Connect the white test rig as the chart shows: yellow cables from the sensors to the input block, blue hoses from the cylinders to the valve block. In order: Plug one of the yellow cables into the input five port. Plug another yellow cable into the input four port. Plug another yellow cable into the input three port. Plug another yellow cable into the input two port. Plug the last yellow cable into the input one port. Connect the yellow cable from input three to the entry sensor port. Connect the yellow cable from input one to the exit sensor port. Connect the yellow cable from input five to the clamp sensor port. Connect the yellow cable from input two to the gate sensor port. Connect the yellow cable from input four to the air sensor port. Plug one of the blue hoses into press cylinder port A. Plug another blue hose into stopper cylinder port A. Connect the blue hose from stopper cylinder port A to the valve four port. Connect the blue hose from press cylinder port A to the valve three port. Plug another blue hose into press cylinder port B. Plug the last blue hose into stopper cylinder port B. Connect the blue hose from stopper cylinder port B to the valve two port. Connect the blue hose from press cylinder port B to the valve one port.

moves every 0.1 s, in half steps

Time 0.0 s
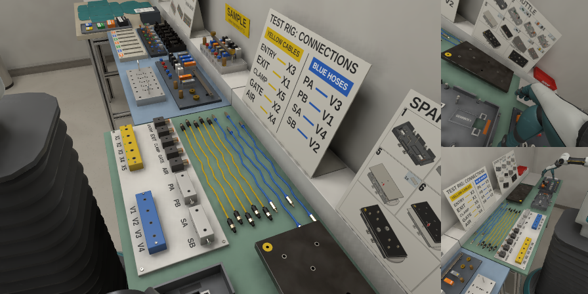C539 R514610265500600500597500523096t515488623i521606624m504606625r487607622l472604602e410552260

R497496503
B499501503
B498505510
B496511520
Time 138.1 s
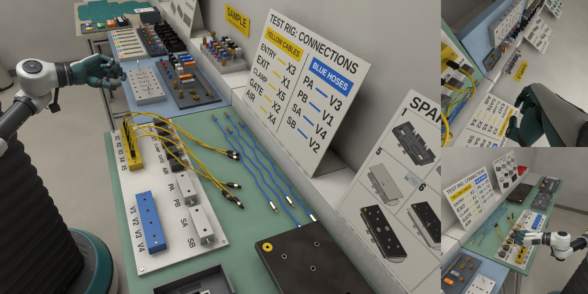C539 R433605450597520487513501599009t517530606i518564607m506543574r490540566l479539559e358611361

B486477502
B484474502
B482471502
B480469503
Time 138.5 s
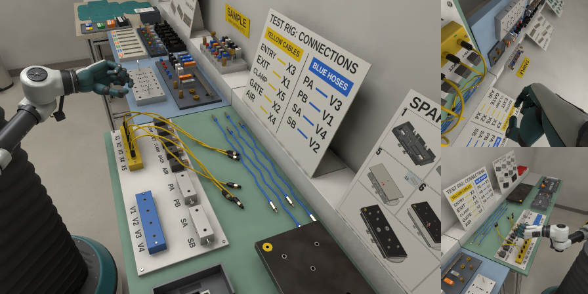C539 R441606439597520488512501599009t517530606i518564607m506543574r490540566l479539559e365611351

B479466503
B478464503
B477462503
B475461503
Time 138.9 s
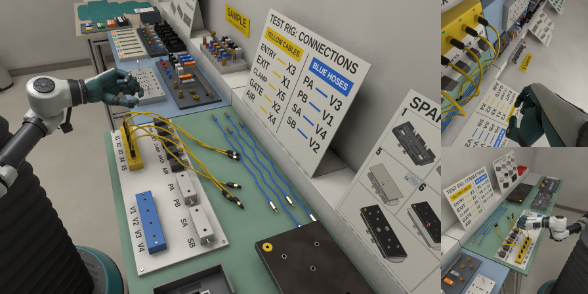C539 R452606426597520489511501599009t517530606i518564607m506543574r490540566l479539559e376611338

B476462503
B476461503
B477462503
B477463503
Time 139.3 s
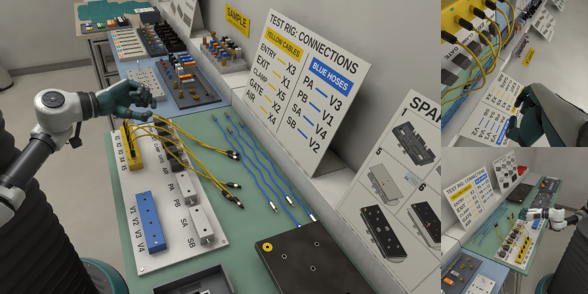C539 R463605412597520490510501599009t517530606i518564607m506543574r490540566l479539559e388612323

B477464503
B479466503
B480468503
B482471502
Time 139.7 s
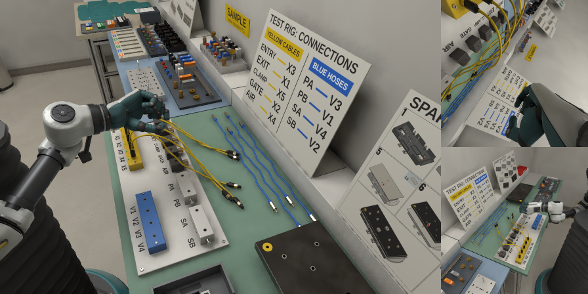C539 R472606400597520491510501600009t517530606i518564607m506543574r490540566l479539559e398612310

B485475502
B487478502
B489483501
B491487501
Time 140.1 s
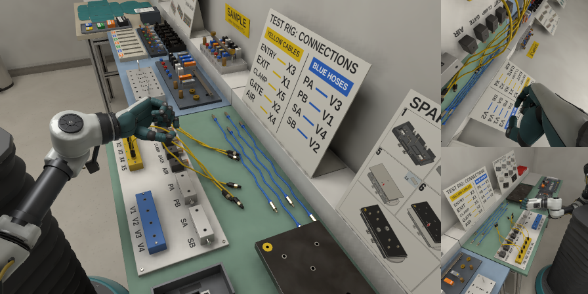C539 R479606392597520491509501600009t517530606i518564607m506543574r490540566l479539559e405612302

B494490501
B497495500
hold
hold
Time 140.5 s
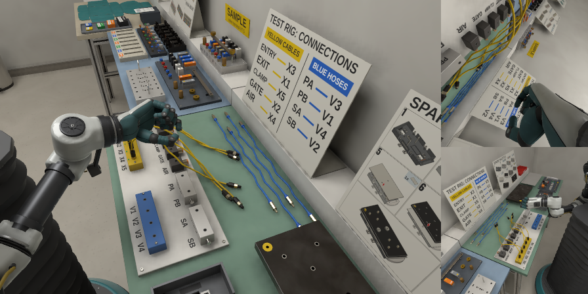C539 R480606391598520491509501600009t517530606i518564607m506543574r490540566l479539559e407612300

hold
hold
hold
R521518503503502508500
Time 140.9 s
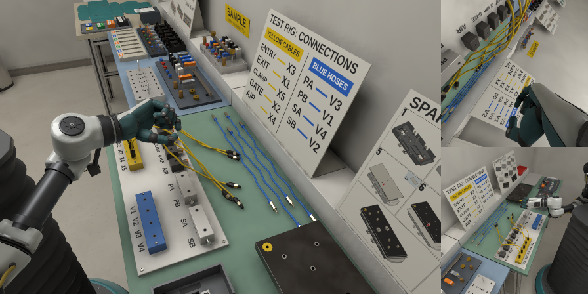C539 R480606391597521491509501600009t517530606i518564607m506543574r490540566l479539559e407612299

R542540507505506518500
R567560508506510527500
R580570509506512532500
R587576510508514536500
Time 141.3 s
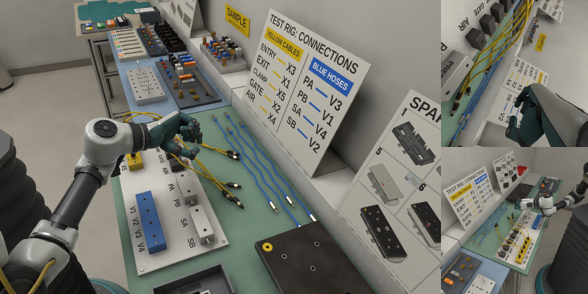C539 R493619392591538486515498599009t517530606i518564607m506543574r490540566l479539559e425608299

R590580510508514539500
R590580510508514539500
R590580507510512538500
R584574507512512537500
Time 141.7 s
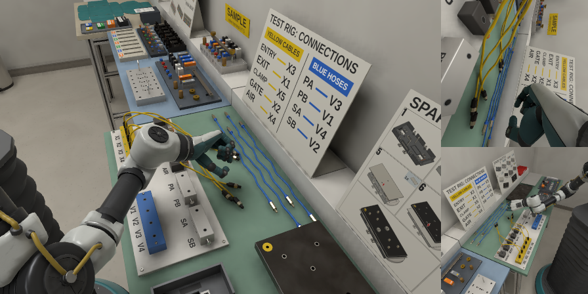C539 R510636393577561482525498597009t517530606i518564607m506543574r490540566l479539559e442602303

R575566505514510536500
R563554504513508530500
R550542501513508525500
R536528502511506518500
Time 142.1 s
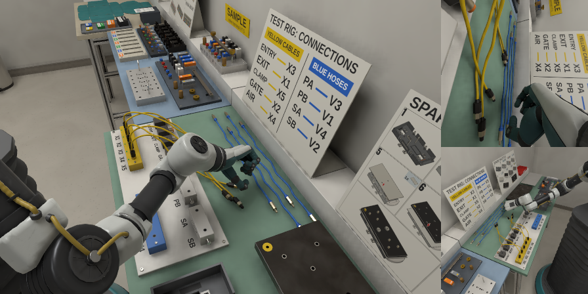C539 R522647393562577483532495595009t517530606i518564607m506543574r490540566l479539559e450599307

R523518501511506512500
R511508502
hold
hold
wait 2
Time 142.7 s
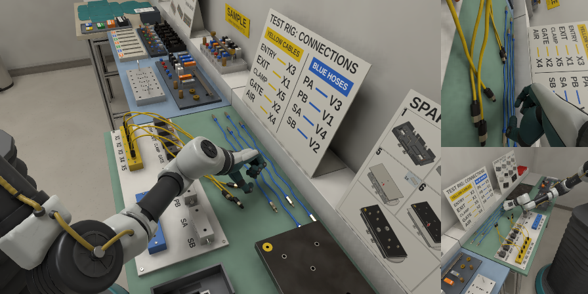C539 R524649393559580485534493594009t517530606i518564607m506543574r490540566l479539559e452598308

hold
R496498499
hold
hold
hold
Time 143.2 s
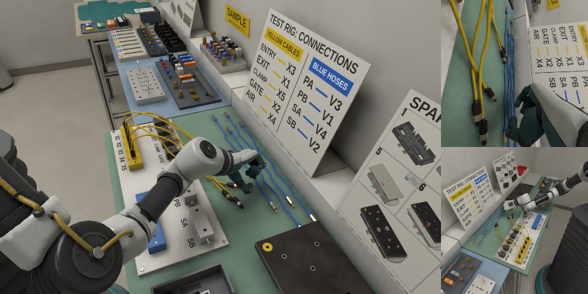C539 R524649393559580485534493594009t517530606i518564607m506543574r490540566l479539559e451598308

R494510510492492506500
R488524516486486509500
R488534516488486508500
R493536508
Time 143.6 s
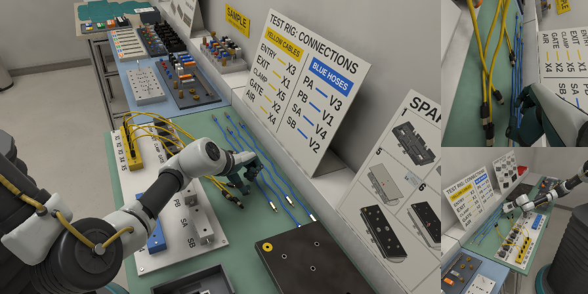C539 R523655395556581484527500596009t517530606i518564607m506543574r490540566l479539559e450601312

R497528503
R494522500
R485512502
R472504508
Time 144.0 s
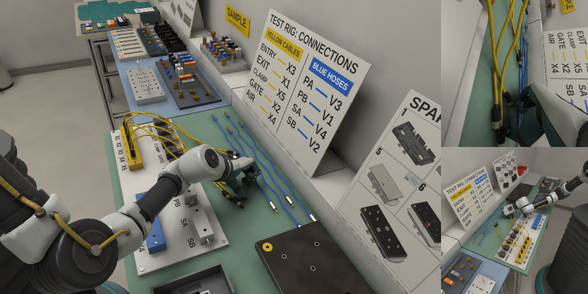C539 R521659396556581484527501596009t517530606i518564607m506543574r490540566l479539559e447603314

R467498511
R464496511
R465496509
R464496511
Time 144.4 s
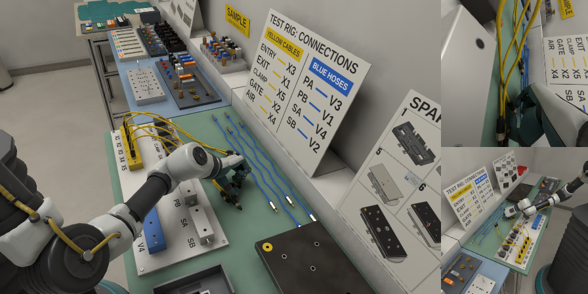C539 R514659398556581484527500596009t517530606i518564607m506543574r490540566l479539559e443606314

R465498509
R468498509
R482502505
R496504502t501500501
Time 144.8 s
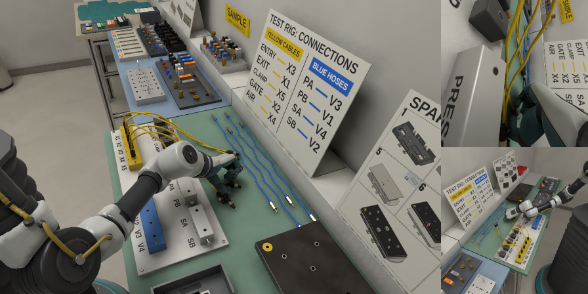C539 R510659399556581484527500596009t517530606i518564607m506543574r490540566l479539559e439608314

R506504500
hold
hold
Ri499500501
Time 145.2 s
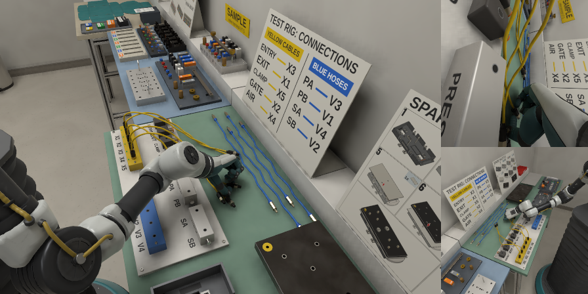C539 R510659399556581484527500596008t517530606i518564607m506543574r490540566l479539559e440608314

hold
Rt501503500i500497501
Rt500505500i500496500
Ri500495500
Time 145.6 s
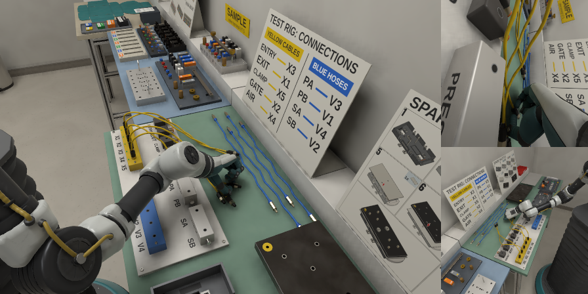C539 R511659399556581484527500596004t517533606i518561608m506543574r490540566l479539559e440608314

R498502499i501495500
Rt500500499i500499500
Rt501508495i502491495m500500498r500500498l500501499
Rt503517490i504483490m500500497r500500497l501500497
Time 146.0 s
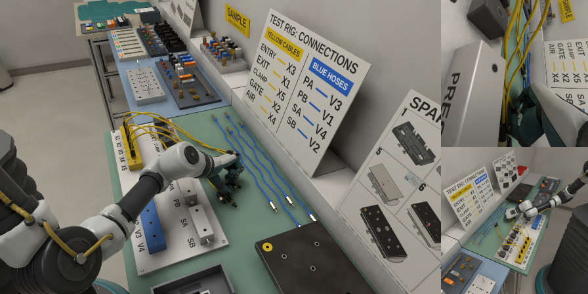C539 R511659399556581484527500596002t517534605i518559607m507543573r490541565l478539559e440608314

Rt503521488i504480487m500500497l501500497
Rt503521487m500500497r500500497l501501497
R498496499i505479487m500500497r500500497l501500497
R498492499m500500497l500500498
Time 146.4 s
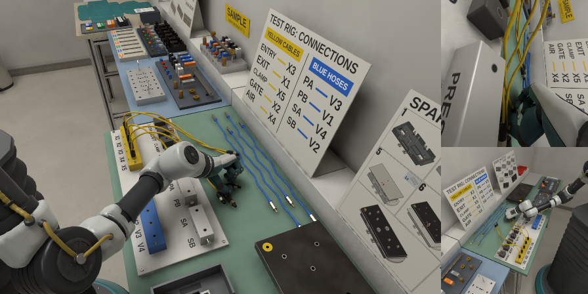C539 R510659399556581484527500596001t518535606i518559608m507543569r491540561l479539555e440608314

R497480500m500500497r500500497l500500498
R499470502t502518489i504483489m500500497l500500498
R499462502t502514492i503487492m500500497r499501497l500501498
R499464502t501511494i502489494m500500497l500501498
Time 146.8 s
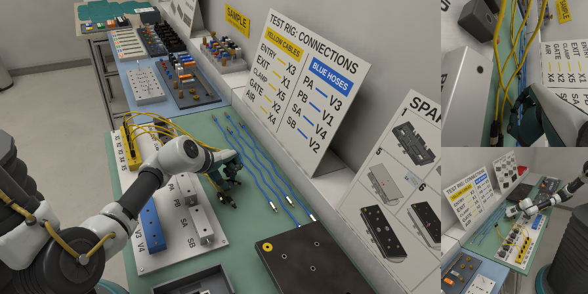C539 R510654398556581484527500596001t518534607i518559608m507543565r490541558l479540552e442606312

R499470502r500501498
R499478502m500501498r500501498l500501499
hold
hold
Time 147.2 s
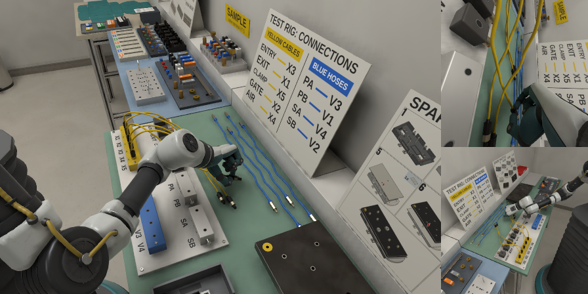C539 R510651399556581484527500596002t518534607i518559608m507544563r490542556l478541551e444605311

hold
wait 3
R495470512499504507500
R492440522501508514500
R484410534500510521500t501512493i502488493m500501500r500501500l500501500
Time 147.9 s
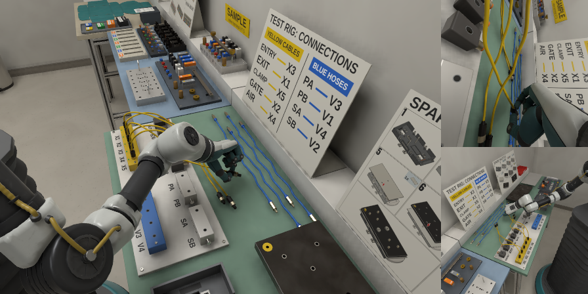C539 R510646400552583483529501596002t518534607i518559608m507544563r490542556l478541551e447603312

R474400536499508526500t501512494
R465390543498504530500t501512493
R457390550501500533500t501515492i503486492
R453398560504496535500t502517490i504484490
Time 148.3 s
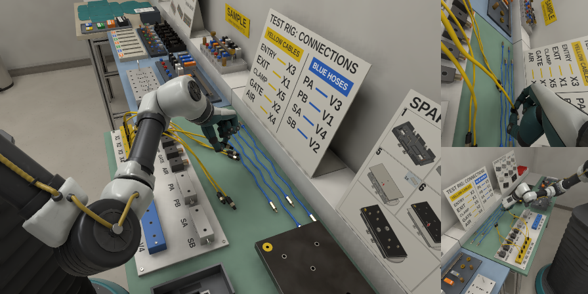C539 R503627408535592481531507595002t518534607i518559608m507545563r490543556l478542551e457597320

R451410568508494539500t502519488i504482488
R447424579513490543500t503521487i505480487
R444440589517490547500t503523485i505478485
R441460595519488548500
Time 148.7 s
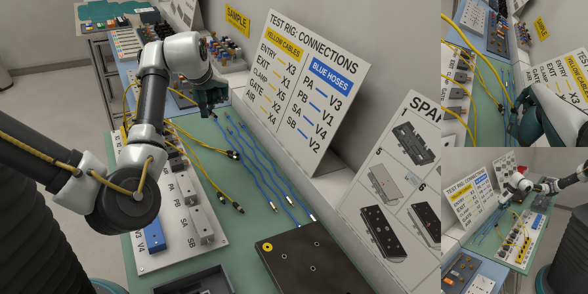C539 R493612423510599490524508597002t518534607i518558609m507545563r490543556l478542551e462595335

R437476599521488552500t503521486i505480486
R436494598521486552500t502518489i504483488
R434508597519486554500t502520487i504481487
R431524591515488553500t503522485i505479485
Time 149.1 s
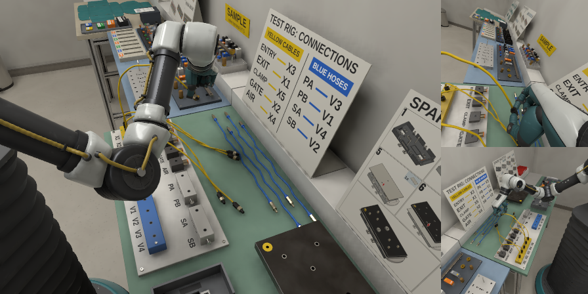C539 R479610442475597502513502599002t518534607i518558609m507545563r490543556l478542551e458597352

R431538585512490553500t503523485i505479484
R429552581511492552500
R428560576509492548500
R428568570507496546500
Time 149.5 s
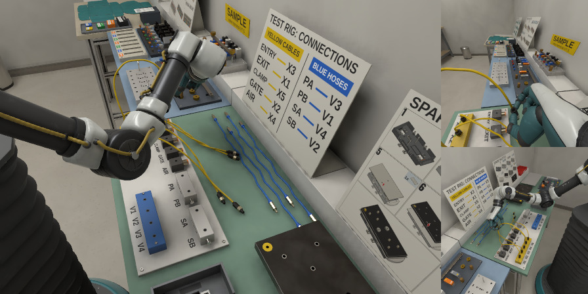C539 R464619459443582505506498600002t518535607i518558609m507545563r490543556l478542551e450598366

R429570560506498542500
R430570540501500535500
R435566520499498526500
R454558507498500517500
